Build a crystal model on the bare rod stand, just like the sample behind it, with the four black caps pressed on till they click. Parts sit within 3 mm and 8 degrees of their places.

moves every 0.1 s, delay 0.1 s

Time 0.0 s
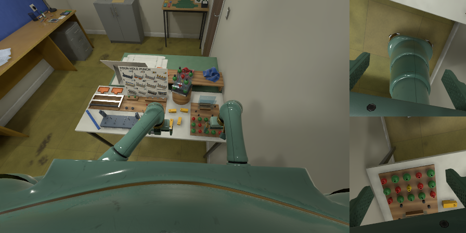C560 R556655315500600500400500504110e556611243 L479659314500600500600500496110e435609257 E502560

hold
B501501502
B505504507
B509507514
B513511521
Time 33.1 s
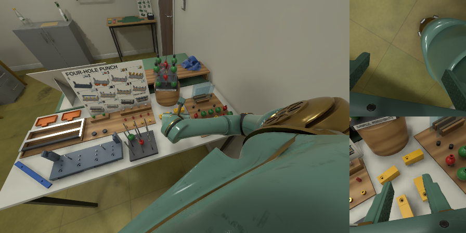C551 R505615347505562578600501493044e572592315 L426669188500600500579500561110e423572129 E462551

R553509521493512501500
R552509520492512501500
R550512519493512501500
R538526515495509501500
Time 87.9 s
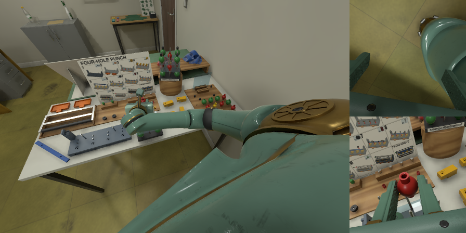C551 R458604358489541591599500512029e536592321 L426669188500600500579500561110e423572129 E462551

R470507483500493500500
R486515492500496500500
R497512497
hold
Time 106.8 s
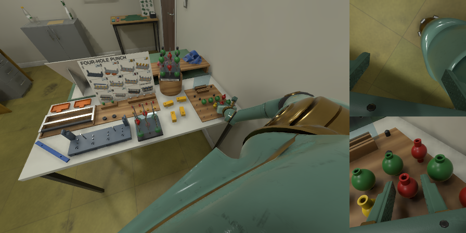C551 R584651402507541591600500492039e599569315 L426669188500600500579500561110e423572129 E462551

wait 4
R500499500500500500490
hold
hold
hold
R500486500
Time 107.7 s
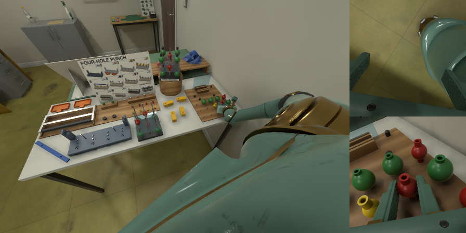C551 R584651402507541591600500492027e599569315 L426669188500600500579500561110e423572129 E462551

R499471499
R491461496500499500500
R480460492500498500500
R467469487500497500500
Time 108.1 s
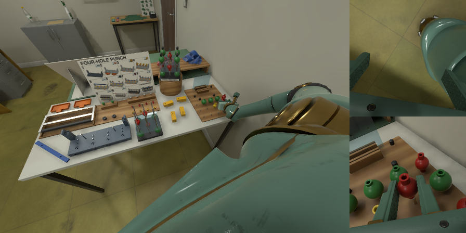C551 R583641401507541591600501492027e603559317 L426669188500600500579500561110e423572129 E462551

R456479483500496500500
R450484481501495500500
R449484481501495500500
R450484481500495500500
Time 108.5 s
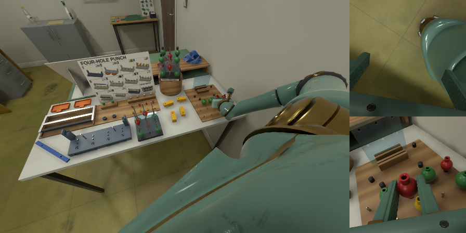C551 R566631394502541591600500498027e604553318 L426669188500600500579500561110e423572129 E462551

R450484482500495500500
R450485482500495500500
R449485481500495501500
R450485481500495500500
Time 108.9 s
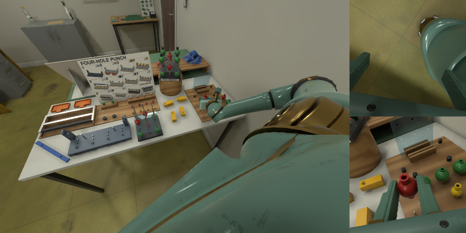C551 R544624386496541591600500505027e601558318 L426669188500600500579500561110e423572129 E462551

R451485482501494500500
R451485482501494500500e481524504
R450486481500495501500e478526505
R451486481500495501500
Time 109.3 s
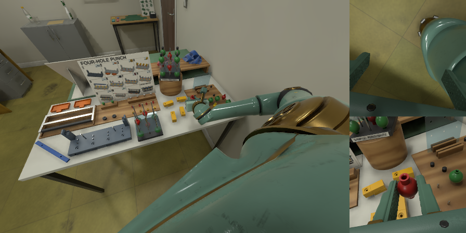C551 R522617379489541591599500513027e595569319 L426669188500600500579500561110e423572129 E462551

R451485481500495500500
R450485481500495500500
R449485481500495500500
R450485481500495500500
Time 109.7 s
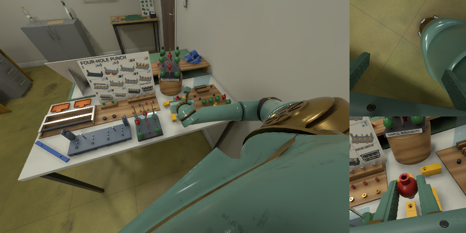C551 R501611370482541589598500520027e582581321 L426669188500600500579500561110e423572129 E462551

R451485481500495501500
R452487480500495501500
R455491481501495500500
R469501488
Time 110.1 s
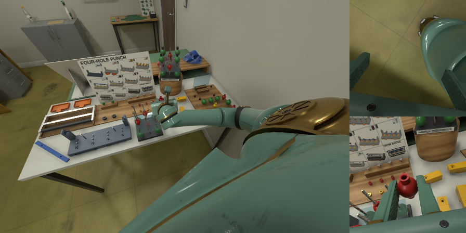C551 R480605362476541588596500526027e564591320 L426669188500600500579500561110e423572129 E462551

R485510494500498501500e489502500
R495510498e498498501
R500504500
hold
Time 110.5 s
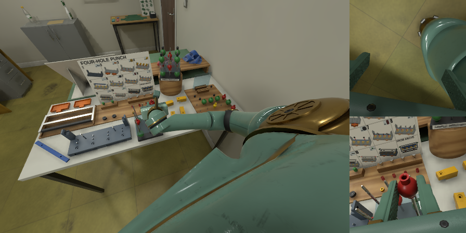C551 R471607359473541587596501530027e557594320 L426669188500600500579500561110e423572129 E462551

hold
hold
R501501500
R501503499
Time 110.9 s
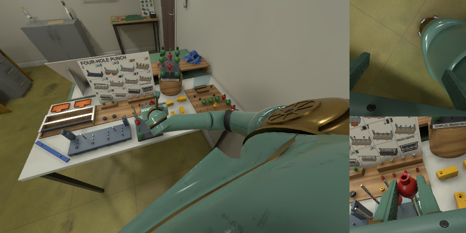C551 R471608359473541587595501530027e557594320 L426669188500600500579500561110e423572129 E462551

R500505499
R500505500
R500505500
R501505499
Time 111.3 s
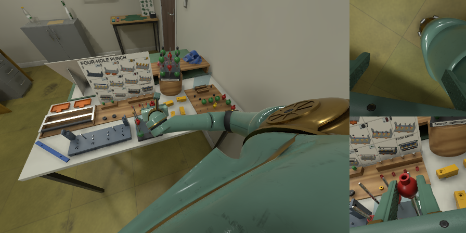C551 R471610359473541587596501530027e557594319 L426669188500600500579500561110e424572129 E462551

hold
R500501500
hold
hold
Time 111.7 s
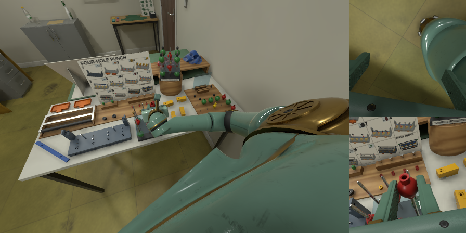C551 R471611359473541587595501530027e557594319 L426669188500600500579500561110e423572129 E462551

R501512500
R501525500
R501535500
R500539500
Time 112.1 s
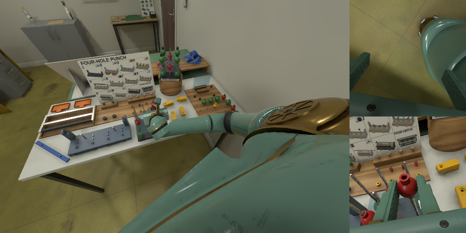C551 R471618359473541587596501530027e558595318 L426669188500600500579500561110e424572129 E462551

R500537500
R500531500
R500522499
R500514499500500500517
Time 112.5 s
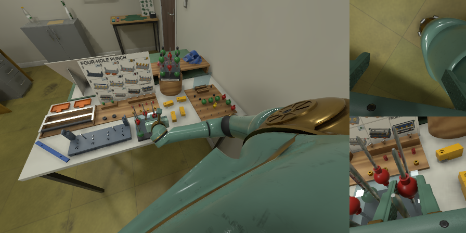C551 R471633359473541587596501530027e557597316 L426669188500600500579500561110e424572129 E462551

R500507500
hold
hold
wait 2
R500486500
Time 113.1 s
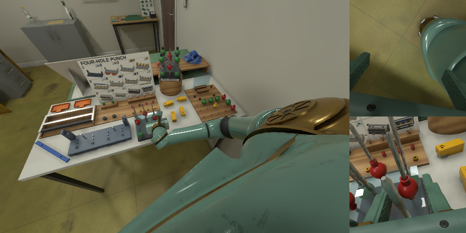C551 R471636359473541587596501530044e556598315 L426669188500600500579500561110e423572129 E462551

R500471500e503494507
R500458499e503492509
R500452500
R502447501500501500500
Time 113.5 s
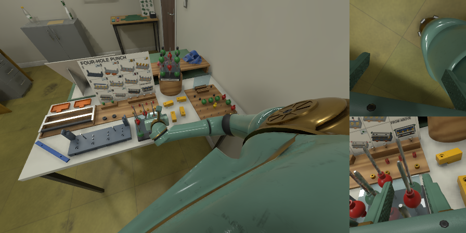C551 R470625359473541587595501530044e557596317 L426669188500600500579500561110e423572129 E462551

R507451503500502500497
R524472510500507500500
R541495517500512500500
R549509521500515500500
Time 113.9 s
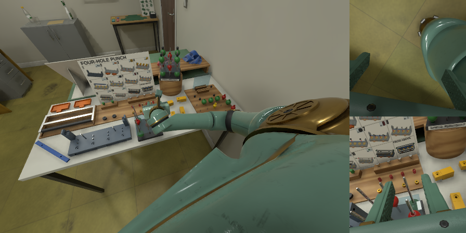C551 R475607361476541588597501526041e560594319 L426669188500600500579500561110e424572129 E462551

R550514521501515500496
R550516520501515499500e525495495
R551516520500516499497e523494496
R550516520500516500500
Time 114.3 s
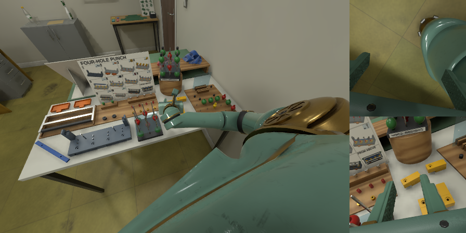C551 R496612369496541591600500505037e571592317 L426669188500600500579500561110e423572129 E462551

R550516520500515500500
R550515519500515500500
R551516519500515500500
R550516518500515500500
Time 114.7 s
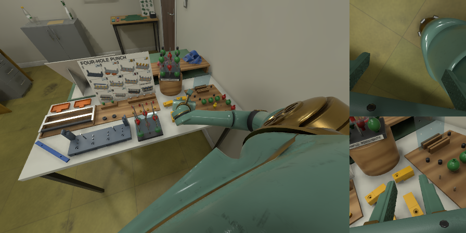C551 R518619378516541590598501482034e580589314 L426669188500600500579500561110e423572129 E462551

R550516518500515499503
R549516518500515500500
R550515518500515500496e508493501
R549514517500515500500
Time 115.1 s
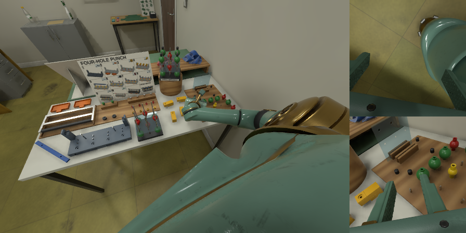C551 R540626386535541584592501461037e585587313 L426669188500600500579500561110e423572129 E462551

R549514517500515500500
R548515517499515500500
R545514516499513500500
R535511512500510500500
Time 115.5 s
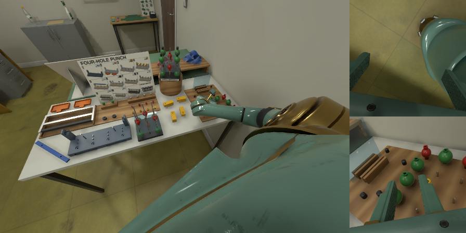C551 R561632393553541574581500442033e587585314 L426669188500600500579500561110e423572129 E462551

R523507508500507500500
R511503503500504500500
hold
hold
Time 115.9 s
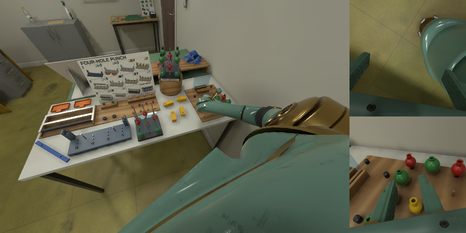C551 R572635397561541568574500433033e587584314 L426669188500600500579500561110e423572129 E462551

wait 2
R500500500
R500505500
R499514500
R499522499
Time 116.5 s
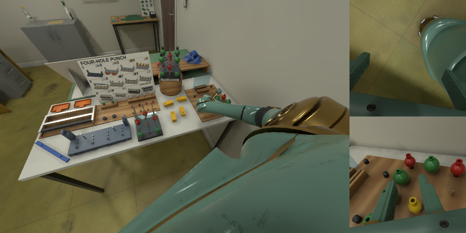C551 R572636397561541568574500433033e586585314 L426669188500600500579500561110e423572129 E462551

R499528499
R499528499
R499521499
R500512499
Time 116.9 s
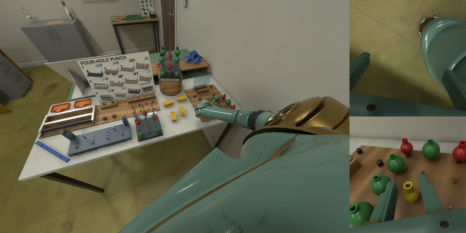C551 R572648397562541568574500433033e581589314 L426669188500600500579500561110e423572129 E462551

R500506499
hold
R500501500
R500500500500500500482
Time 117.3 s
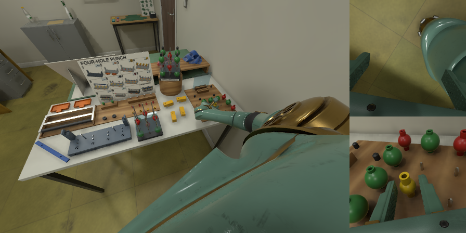C551 R572651397561540568574500433033e579591313 L426669188500600500579500561110e423572129 E462551

hold
hold
hold
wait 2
R501486500500500500490
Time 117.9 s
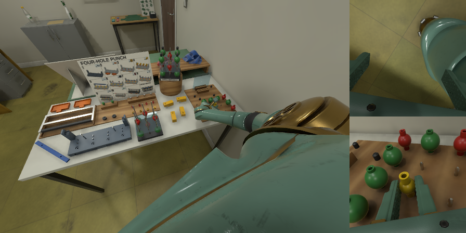C551 R572651397561540568574500433022e579591313 L426669188500600500579500561110e423572129 E462551

R499471499
R492461497500498500500
R482459494500495500500e517485502
R468468489500492500500
